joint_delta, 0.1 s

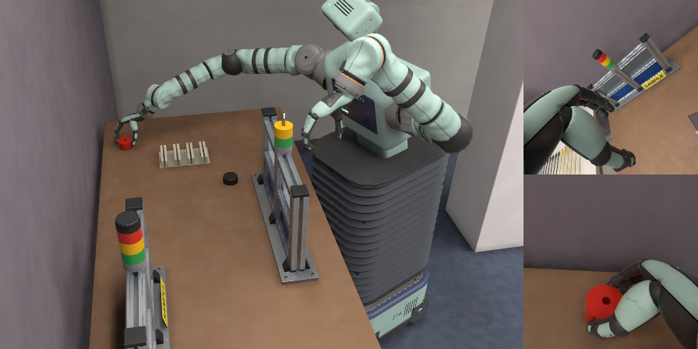R joints 54 74 -52 55 79 -33 79, 655 -593 22, 41 29 -86, 56 -83 -1, 45, tips 12 9 105, 17 66 105, 3 67 105. L joints 114 80 -49 82 130 -123 63, 557 330 464, 1 6 -100, -99 14 0, 59, tips 10 -4 104, 18 -76 105, 4 -75 105. Torso joints 148. Base. Camera 1294 1134 1142, -47 -66 -58, -81 58 0

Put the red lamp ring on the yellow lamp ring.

R500500500499501500498483t501517498i500492499m500497499 L500500500500500500500499t500501500i500501500m500500500
